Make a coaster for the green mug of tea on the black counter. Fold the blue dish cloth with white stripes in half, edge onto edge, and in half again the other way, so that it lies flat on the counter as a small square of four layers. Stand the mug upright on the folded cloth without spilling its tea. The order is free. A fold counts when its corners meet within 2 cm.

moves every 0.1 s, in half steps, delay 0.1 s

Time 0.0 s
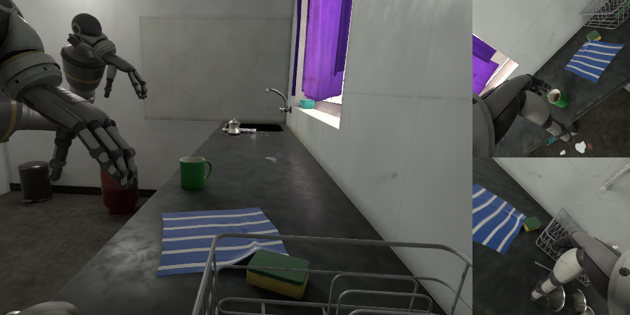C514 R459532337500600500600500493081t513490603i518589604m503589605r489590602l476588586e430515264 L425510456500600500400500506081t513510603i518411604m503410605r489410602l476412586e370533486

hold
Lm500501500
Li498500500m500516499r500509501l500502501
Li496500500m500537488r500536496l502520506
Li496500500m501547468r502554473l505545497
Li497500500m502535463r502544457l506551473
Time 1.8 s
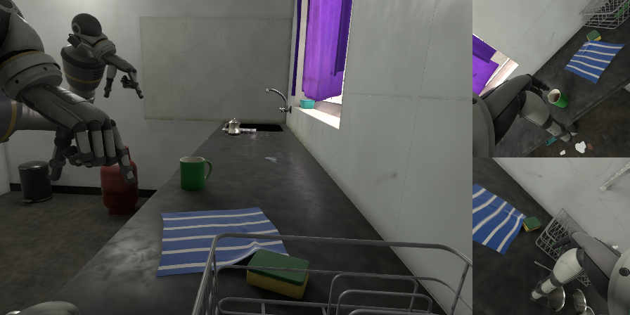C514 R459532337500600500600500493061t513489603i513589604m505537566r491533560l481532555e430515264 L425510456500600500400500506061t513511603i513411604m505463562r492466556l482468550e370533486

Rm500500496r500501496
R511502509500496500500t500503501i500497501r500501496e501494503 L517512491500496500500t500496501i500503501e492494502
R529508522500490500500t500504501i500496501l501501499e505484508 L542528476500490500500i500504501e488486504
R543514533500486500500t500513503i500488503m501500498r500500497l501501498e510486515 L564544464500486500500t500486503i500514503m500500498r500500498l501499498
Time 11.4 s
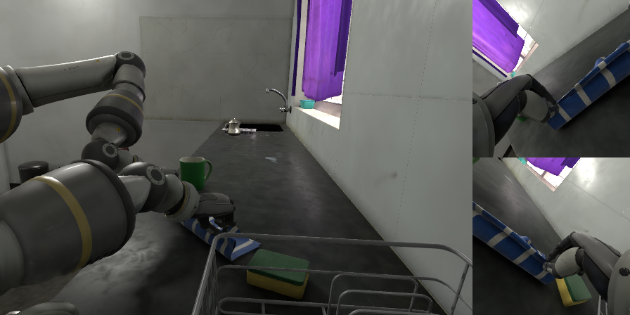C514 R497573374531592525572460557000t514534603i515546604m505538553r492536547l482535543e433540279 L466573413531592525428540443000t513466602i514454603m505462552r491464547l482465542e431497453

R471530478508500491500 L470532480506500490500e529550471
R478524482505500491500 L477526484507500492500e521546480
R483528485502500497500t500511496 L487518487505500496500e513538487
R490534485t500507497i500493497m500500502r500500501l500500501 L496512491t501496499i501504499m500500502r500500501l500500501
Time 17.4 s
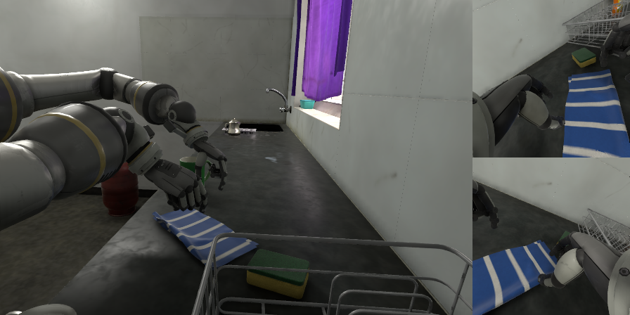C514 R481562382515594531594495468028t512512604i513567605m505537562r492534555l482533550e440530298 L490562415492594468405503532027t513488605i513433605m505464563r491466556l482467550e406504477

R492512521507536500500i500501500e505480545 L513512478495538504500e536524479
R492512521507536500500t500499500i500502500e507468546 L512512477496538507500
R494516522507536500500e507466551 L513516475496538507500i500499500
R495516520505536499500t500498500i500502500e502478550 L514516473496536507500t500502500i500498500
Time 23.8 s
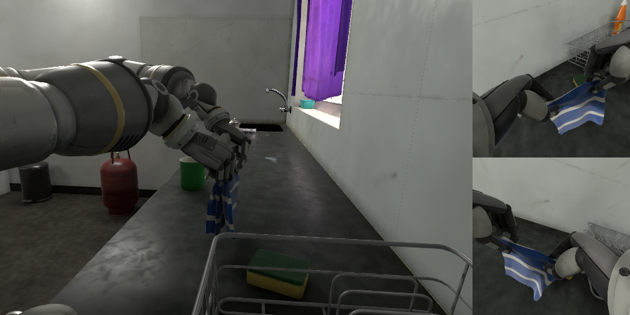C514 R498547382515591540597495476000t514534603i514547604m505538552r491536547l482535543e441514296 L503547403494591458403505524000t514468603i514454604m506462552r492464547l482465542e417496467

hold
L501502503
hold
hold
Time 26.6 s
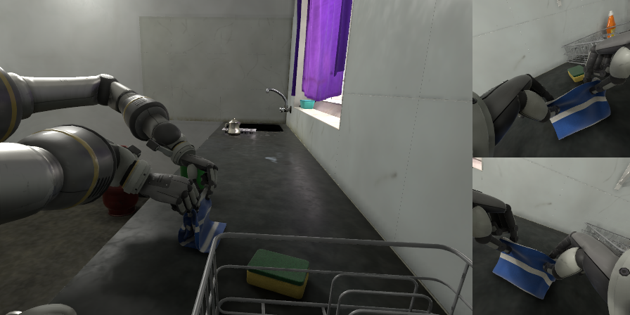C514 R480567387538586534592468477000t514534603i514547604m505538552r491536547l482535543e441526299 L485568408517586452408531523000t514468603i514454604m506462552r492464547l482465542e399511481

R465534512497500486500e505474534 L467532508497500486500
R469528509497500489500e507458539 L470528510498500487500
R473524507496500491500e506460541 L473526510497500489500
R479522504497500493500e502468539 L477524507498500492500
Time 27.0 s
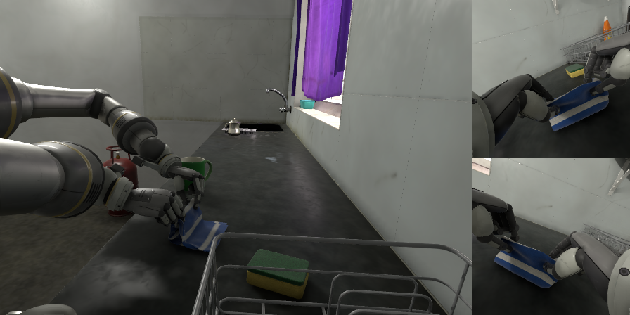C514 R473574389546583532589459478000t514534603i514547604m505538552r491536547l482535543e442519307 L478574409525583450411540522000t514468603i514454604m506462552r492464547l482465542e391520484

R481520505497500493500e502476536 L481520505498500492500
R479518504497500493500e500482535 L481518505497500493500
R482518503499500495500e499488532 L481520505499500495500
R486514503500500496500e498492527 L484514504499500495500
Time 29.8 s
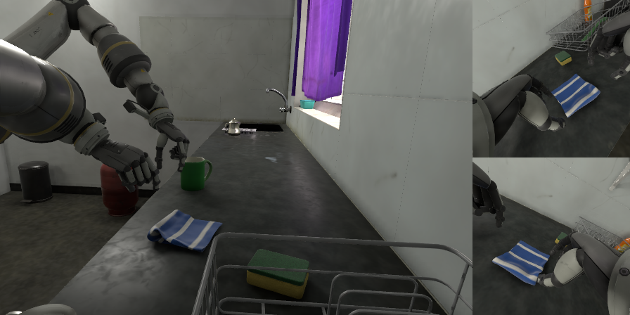C514 R457550385522595521596483477028t513511605i513567605m506536562r492534555l482533550e440496305 L464550423491597476409502540032t512491605i513430605m506464563r492466556l482467550e392456457

R494450440483502509500t500498500i500502500 L510488564513516494500t500505500i500496500e488502509
R491452422486502512500 L513490580513516494500t500502500i500498500e484512523
R490454412486502515500i500502500 L513492594514514492500t501505500i500495500e486516524
R488456407485502517500t500499500 L515490600516514493500t501502500i500498500e489516522
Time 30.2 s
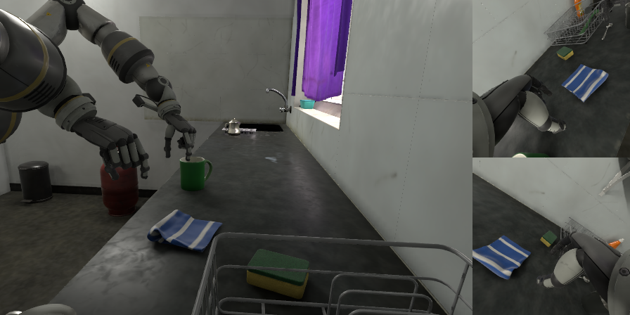C514 R455540369514598510597488477031t512510605i513569605m506536562r492534555l482533550e436487292 L467547440494599487414502551037t512495605i513426605m506464563r492466556l482467550e389457461

R489460405488502516500t500498500i500502500 L515492603515514495500t500505500i500495500e494520522
R490464412491502515500i500501500 L515494600513514494500t500503500i500497500e500524523
R490474427492502514500t500498500i500502500 L513496592510512495500t500506500i500495500
R494480445493502512500 L513496580509510496500t500503500i500497500
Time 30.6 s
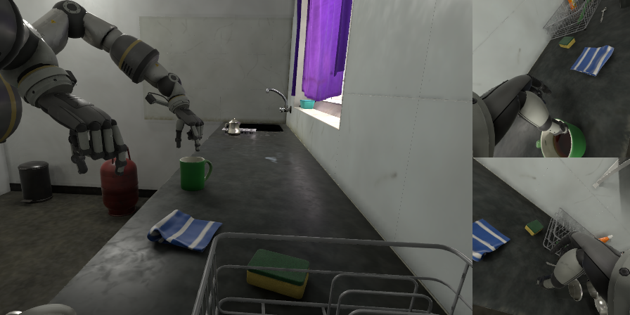C514 R453532350503600502597497476033t512508605i513571605m506536562r492534555l482533550e429484275 L469546462498600496420500560045t513500605i512421606m506464563r492466556l482467550e389462466

R496490467 L509498559507506497500t500505500i500495500
R499496486498500503500 L508500537504504498500t500507499i500493499
L503500518t500508498i500493498
L501500505
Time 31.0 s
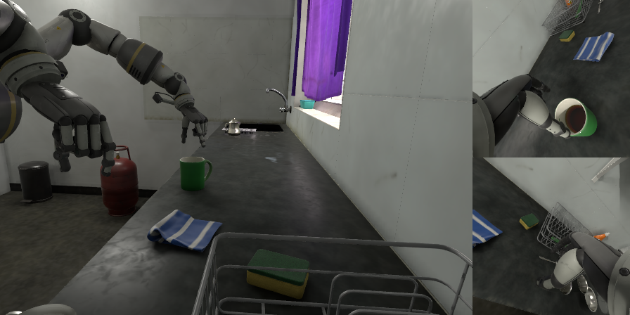C514 R452531345500600500597500476035t512507605i513572605m506536562r492534555l482533550e427483271 L471546471499600500422500563057t512508604i512413605m506464563r492466556l482467550e389466468

hold
Lt500501500
hold
hold
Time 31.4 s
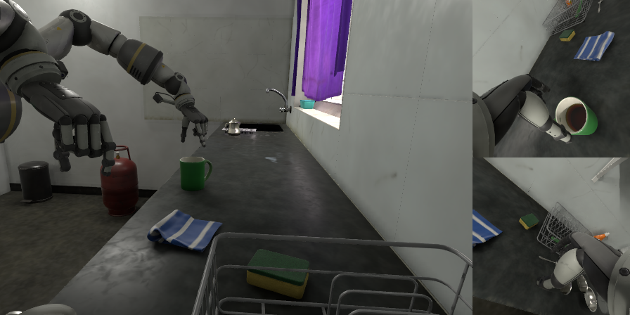C514 R452531345500600500597500476035t512507605i513572605m506536562r492534555l482533550e427483271 L471545471499600500422500563059t512511603i512414605m506464563r492466556l482467550e390466468

hold
L501498498
hold
hold
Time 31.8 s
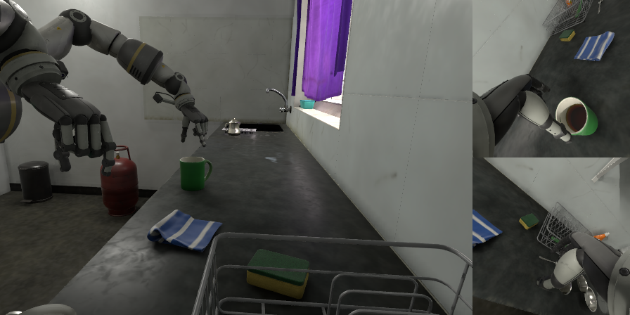C514 R452531345500600500597500476035t512507605i513572605m506536562r492534555l482533550e427483271 L471545471499600500422500563059t513511603i512414605m506464563r492466556l482467550e390465468

hold
Lt500501500i501495499
Lt500506498i502489496m499496511r500501504l500500501
Lt499513493i503485493m498477529r498493525l500500513
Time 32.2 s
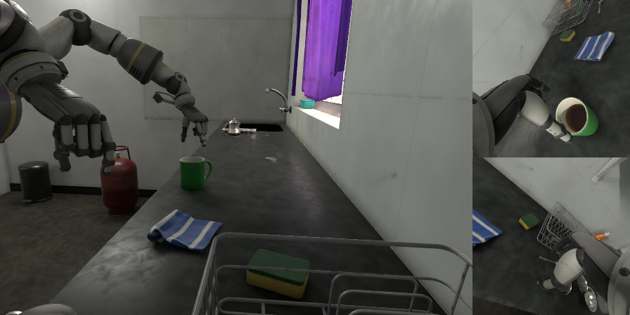C514 R452531345500600500597500476035t512507605i513572605m506536562r492534555l482533550e427483271 L471545471499600500422500563063t513512603i513410603m505463565r492466557l482467550e390465468

Lt500517489i504484490m498445532r496463540l497483534
Lt499514489i503486489m499434516r494431529l493447532
Lt499509492r499432507l491430506
Lt499504496i501496495r501462494l493446487
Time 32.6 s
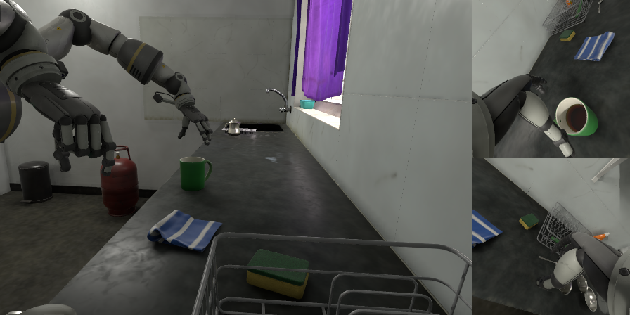C514 R452531345500600500597500476035t512507605i513572605m506536562r492534555l482533550e427483271 L471545471499600500422500563081t512530591i517393593m503399595r487406596l475420588e390465468

Li501497497m500490496r503484492l499475483
Lr502493496l501492492
R505508515500494500500t500501500i500498500 Lt501500499r501495497
R515524542499484502500t501506500i501493500m500500499
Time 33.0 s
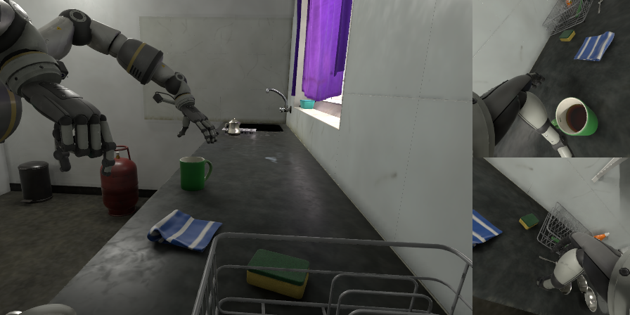C514 R453531346500600500597500478034t512507605i513572605m506536562r492534555l482533550e427484272 L471545471499600500422500562081t511531589i518390590m503389591r490389588l474396571e390465468

R524538566499474502500t500501500i500498500m499500500
R528546578501470503500t500503500i500498500
R529548583501468503500t500504500i500496500e532526559
R528550585501470503500t500501500i500498500
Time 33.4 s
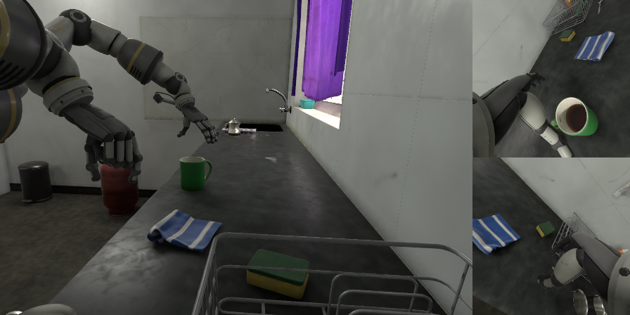C514 R458541362498600499600502499028t513511605i513567605m505536562r492534555l482533550e434489283 L471545471499600500422500562081t512531589i518390590m503389591r489389588l474396571e390465468

R526552585501470503500t500503500i500496500m501500500
R527552586501472503500t500501500i500499500
R527552586502474501500t500506499i500494499m500500499l500500499
R528552585502478501500t500501500i500499500m500501500l500500501
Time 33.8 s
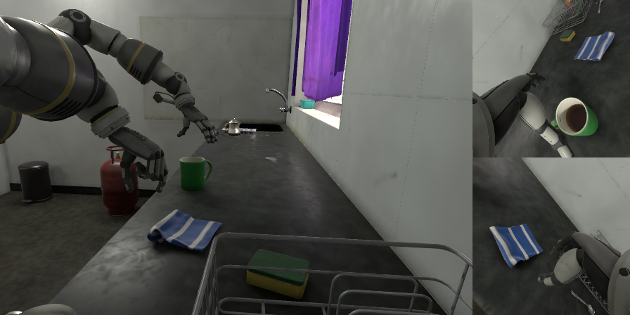C514 R464552381496600498598505520023t513514604i513563605m505536562r492534555l482533550e440497298 L471545471499600500422500562081t512531589i518390590m503389591r489389588l474396571e390465468

R525550578500484500500t500503500i500497500m500500501
R523548570500490500500t500504500i500497500m500500501l500500501
R521546566i500496500
R523546563503498499500t500504500i500497500m500500499l500500499e502564559
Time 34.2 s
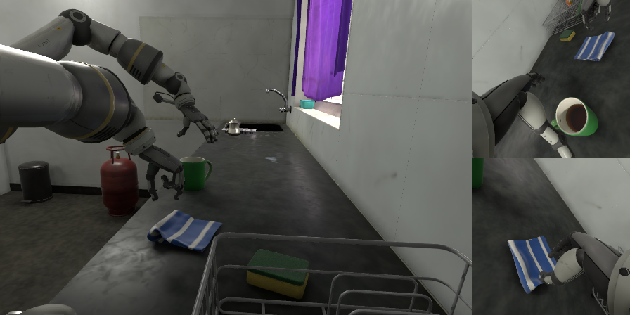C514 R469563397495600498596505528017t513519604i513559605m505536563r492534555l482533551e441505313 L471545471499600500422500562081t512531589i518390590m503389591r489389588l474396571e390465468

R521546559t499500500i500501500e498584555
R518546555t500502500i500498500e493582554
R514538546t500507499i500493499m500500499r500500499l501500499e490560548
R511528532t500501500i499500500m500500501r500500501l501500500e493534535
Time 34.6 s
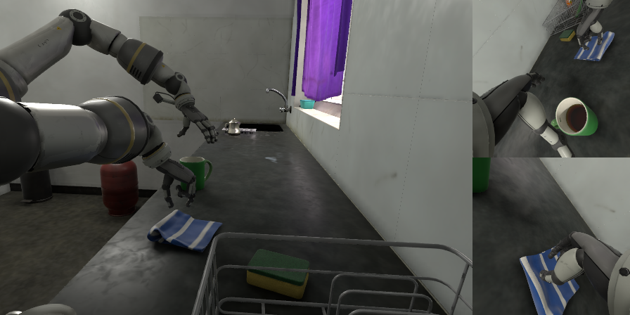C514 R473572409495600498596505529013t513522604i513557605m505536562r492534555l482533550e440521324 L471545471499600500422500562081t512531589i518390590m503389591r489389588l474396571e390465468

R506514517m500500501r500500501
R503506507l500500501
Rt500498500
hold
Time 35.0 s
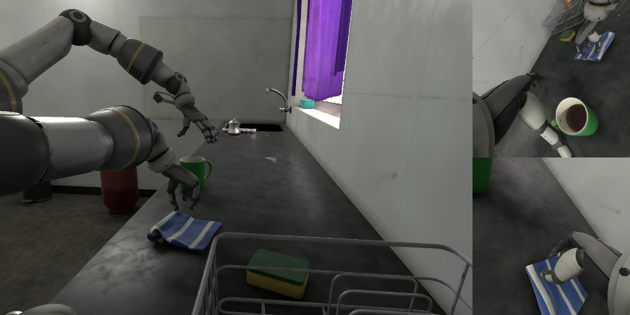C514 R474574412495600499596505529014t512521604i512559605m505536562r492534556l482533550e439523327 L471545471499600500422500562081t512531589i518390590m503389591r489389588l474396571e390465468

hold
R500506500500502496500t500497500i500503500
R499510502502504489500t500497500e497520501
R499514502502504492500e496528500
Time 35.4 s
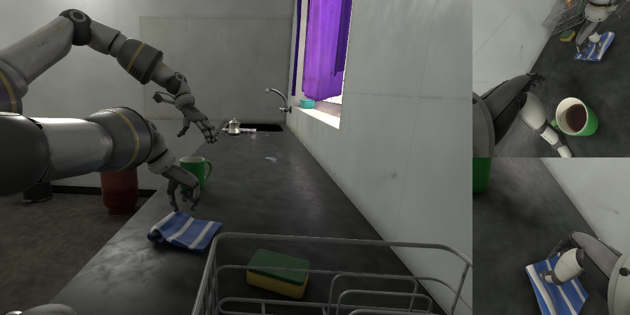C514 R474575412499600499596501527018t512519604i512561605m505536562r492534556l482533550e439524327 L471545471499600500422500563081t512531589i518390590m503389591r489389588l474396571e390465468

R502516501e496526500
R501516498
R500514500
R500512500
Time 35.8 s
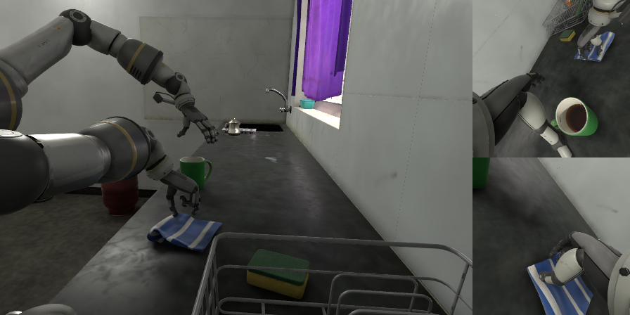C514 R474578412500600500596500526019t512518604i512562605m505536562r492534556l482533550e438528327 L471545471499600500422500562081t512531589i518390590m503389591r489389588l474396571e390465468

R498508499500502500500
R501504498
R500502500
hold
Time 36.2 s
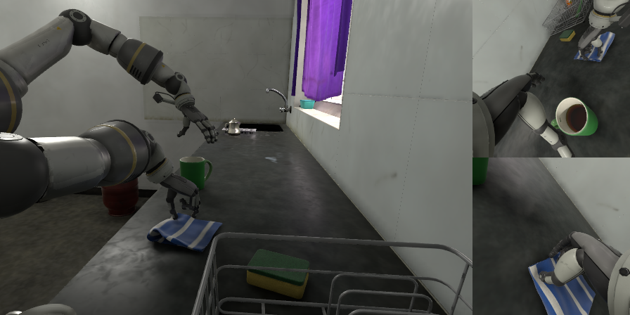C514 R474580412500600500597500526019t512518604i512562605m505536562r492534556l482533550e438529327 L471545471499600500422500563081t512531589i518390590m503389591r489389588l474396571e390465468

R500500500
hold
hold
R499502497501504498500
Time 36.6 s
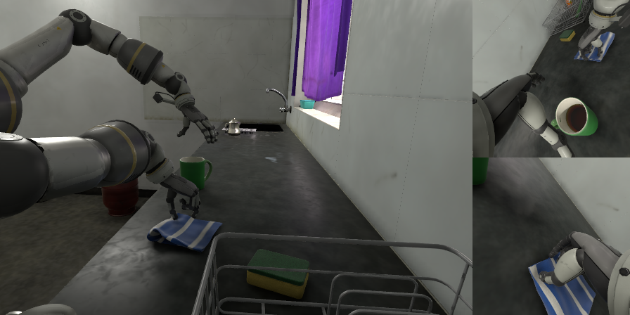C514 R474580412500600500597500526019t512518604i512562605m505536562r492534556l482533550e438529327 L471545471499600500422500563081t512531589i518390590m503389591r489389588l474396571e390465468

R499504497500508496500
R499504497499506497500
R500506500499502502500
R502506501500500504500
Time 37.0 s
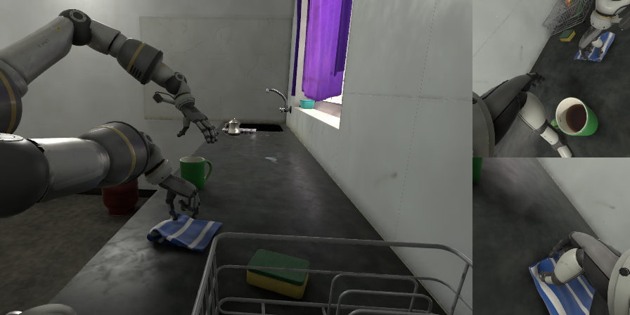C514 R474580411501600500598499522019t512518604i512562605m505536562r492534556l482533550e438529327 L471545471499600500422500563081t512531589i518390590m503389591r489389588l474396571e390465468

R500506500499500506500t500497500i500501500
R499506502500504504500
R496506502500508500500t500496501i500502500
R495504501500510500500t501494501i500504500
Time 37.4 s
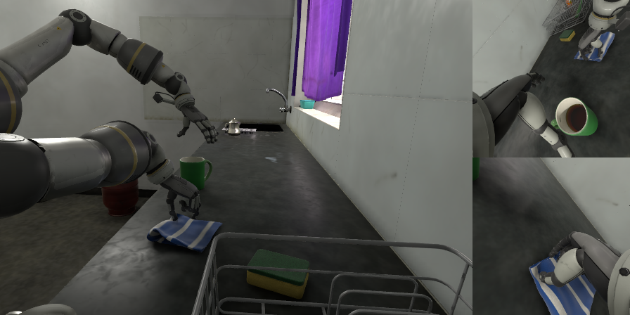C514 R474580411499600500598501519020t512517604i512562605m505536562r492534556l482533550e438529329 L471545471499600500422500563081t512531589i518390590m503389591r489389588l474396571e390465468

R493504500500508500500
R495506501500508500500t501492500i500503500
R495506501498508499500t501494500i500501500
R495504501498508499500t502491500i500503500
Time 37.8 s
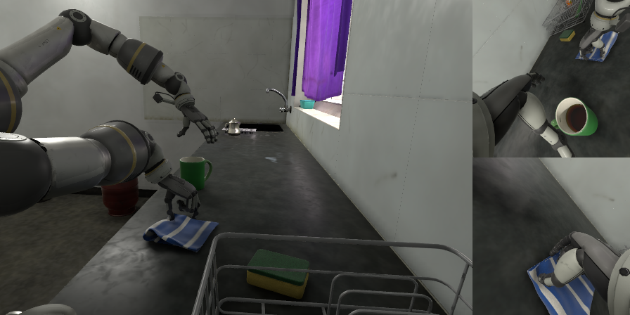C514 R473580411498600499599502513027t512512604i512566605m505536562r492534556l482533550e437530330 L471545471499600500422500563081t512531589i518390590m503389591r489389588l474396571e390465468

R495504501501506498500
hold
R497504501
hold
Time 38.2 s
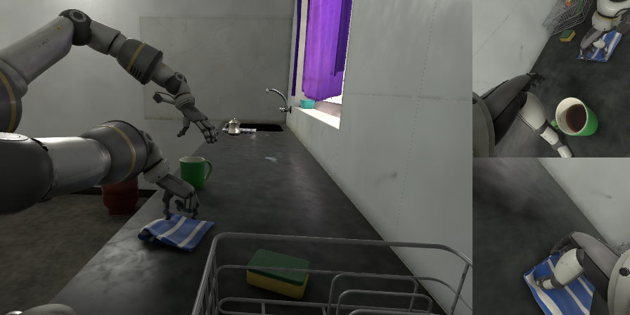C514 R472580412499600500600501510034t513506604i512568605m505536562r492534556l482533550e437530330 L471545471499600500422500563081t512531589i518390590m503389591r489389588l474396571e390465468

Rt501499500
Rt500504500i500496500r500500499
R498504499500502500500t500510500i501491500m500500498r500500498l500500498
R498504499500506500500t500514499i501488499m500500497r500500497
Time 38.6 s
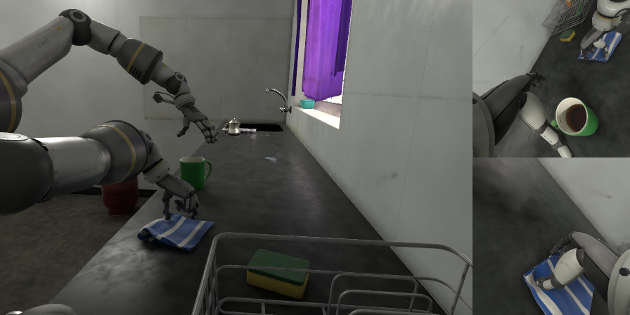C514 R472580411499600500600501509030t513508604i513565605m505537562r492534555l482533550e437530330 L471545471499600500422500563081t512531589i518390590m503389591r489389588l474396571e390465468

R500504500500506500500t500512499l501500498
R500504500499504502500m500500497r500500498l501500498
R501504498498502503500t500503500i500499500m500500497r500500498
R503504499500502504500m500500498
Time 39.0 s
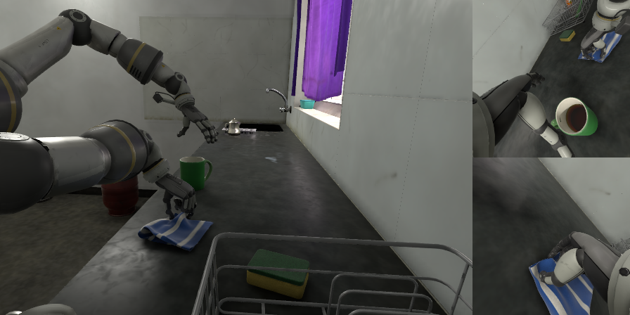C514 R472581411497600500600503506016t513518604i513556604m505537558r492534552l483533547e437530331 L471545471499600500422500563081t512531589i518390590m503389591r489389588l474396571e390465468

R499504502t500498501i499504501m500500501
R495504501500504500500m500500503r500500502l500500501
R495504501499506497500t500494501i499509501m500500505r500500504
R495504501498506499500t500498500i499504500m500499503r500501503
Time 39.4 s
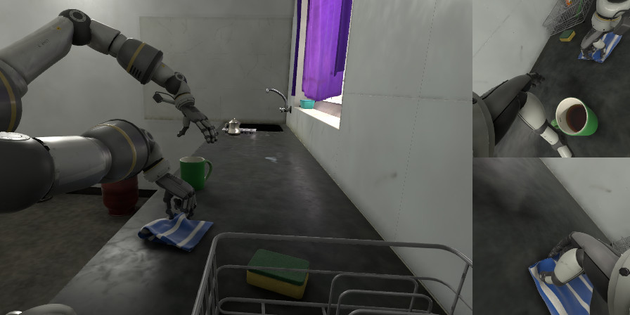C514 R471580412497600500600503503019t512517604i513561605m505536560r492534553l482533548e437530332 L471545471499600500422500563081t512531589i518390590m503389591r489389588l474396571e390465468

R495506501500504500500t501495500i500507500m500500502r500500502l500500501
R495506501500504500500t501497500i500503500l500500501
R495506501t501493500i501506500l500500502
R495506501500502500500t501490500i501509500
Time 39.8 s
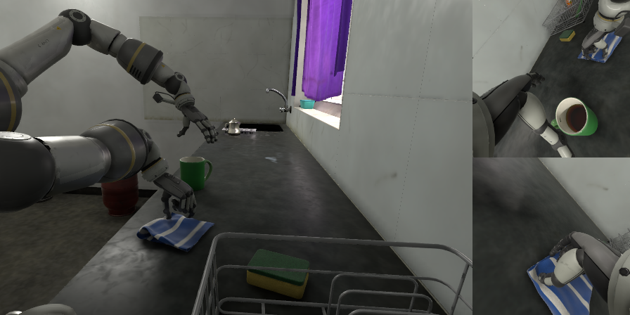C514 R470580412497600500600503500025t512514604i513566605m505536562r492534555l482533549e436530333 L471545471499600500422500563081t512531589i518390590m503389591r489389588l474396571e390465468

R496504502500502500500t501485500i501513500
Rt500484499i500515499
Rt500487499i500512499
Rt500495499i500508499
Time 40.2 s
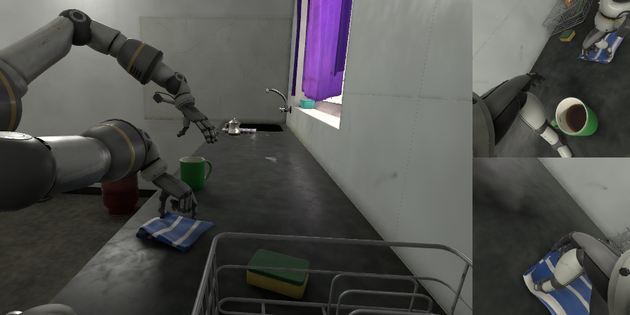C514 R470581412497600500600503499050t513497604i513581604m505536562r492534555l482533550e436530333 L471545471499600500422500562081t512531589i518390590m503389591r489389588l474396571e390465468

Rt500503501i500503500
Rt500509502i500491502
Rt500515502i500483502m500500498r500500498l500500498
Rt500518500i500478501m500500497
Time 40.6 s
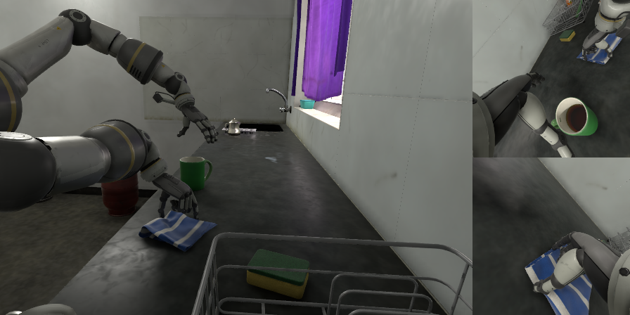C514 R470581412497600500600503499041t513503605i513578606m505536562r492534555l482533550e436530333 L471545471499600500422500563081t512531589i518390590m503389591r489389588l474396571e390465468

R498504499i501483500r500500497l501500498
Rt500508499i501488499m500500497l501501498
Rt500510498i501488498m500500497r500500498
Rt500506499i500492499r500500498l500500498
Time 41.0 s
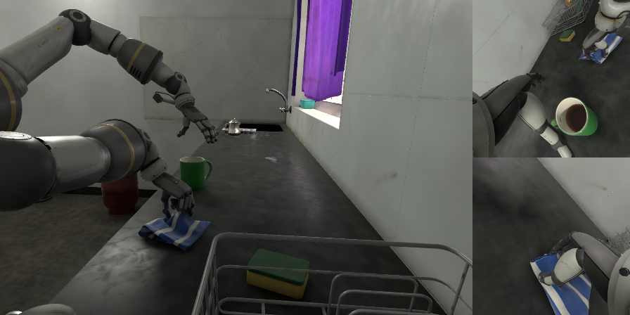C514 R470581412497600500600503499018t513518604i513560605m505536558r492534552l483534547e436530333 L471545471499600500422500563081t512531589i518390590m503389591r489389588l474396571e390465468

R500504500m500500497r500500498l500500498
hold
Rm500501500r500501499
Ri500501500m500500502r500501500l500500501
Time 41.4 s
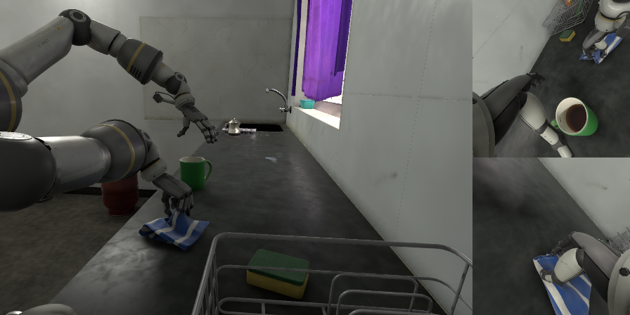C514 R470581412497600500600503499012t513522604i513555604m505537555r492534550l482534545e436530333 L471545471499600500422500563081t512531589i518390590m503389591r489389588l474396571e390465468

Rt500499501m500500503r500501502l500500502
Ri500501501m500500503
Ri500501501r500500502l500499502
Rm500500502r500500502
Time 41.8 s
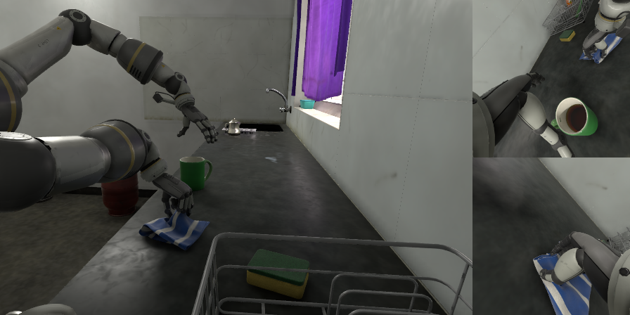C514 R470581412497600500600503499013t513521604i513556605m506537559r492534552l482534547e436530333 L471545471499600500422500563081t512531589i518390590m503389591r489389588l474396571e390465468

Rt500501500i499500500m500500502l500500502
hold
hold
R499504502501500503500m500500501r500499501
